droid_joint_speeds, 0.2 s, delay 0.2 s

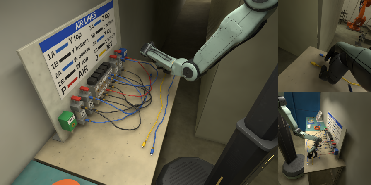R joints -11 20 70 -40 -104 147, 600 -69 51, 35 -27 -90, -67 -75 -4, 10, tips 22 35 128, 24 77 130, 8 52 89, -13 48 79. Torso joints 794. Base. Camera -246 604 762, 66 -36 -66, -48 -88 0

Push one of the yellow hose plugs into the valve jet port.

[0.00, 0.00, -0.01, 0.00, 0.00, 0.00, 0.91, 0.000, 0.000, 0.000, 0.000, 0.000, 0.000, 0.000, 0.000, 0.000, 0.000, 0.000, 0.000, 0.000, 0.000, 0.000, 0.00]
